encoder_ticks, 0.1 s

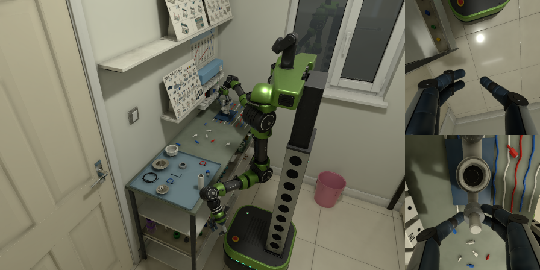R joints 40 35 77 26 -82 141, 588 -589 930, -2 1 -100, -100 -4 2, 26, tips 0 -21 144, 12 23 146, -12 22 146. L joints 58 -17 114 -40 -103 -86, 160 477 765, 0 0 -100, -94 35 0, 26, tips 0 22 146, 12 -21 146, -12 -21 146. Torso joints 607. Base. Camera -169 1314 1980, 37 -74 -56, -89 -45 0
2507,2442,2929,2344,1112,3651,26,0,-21,144,12,23,146,-12,22,146,2707,1860,3349,1587,872,1069,26,0,22,146,12,-21,146,-12,-21,146,607,0,0,2048

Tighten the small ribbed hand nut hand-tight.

2475,2409,2984,2147,1197,3958,11,0,-2,137,12,5,140,-12,6,141,2707,1860,3349,1587,872,1069,26,0,22,146,12,-21,146,-12,-21,146,607,0,0,2048
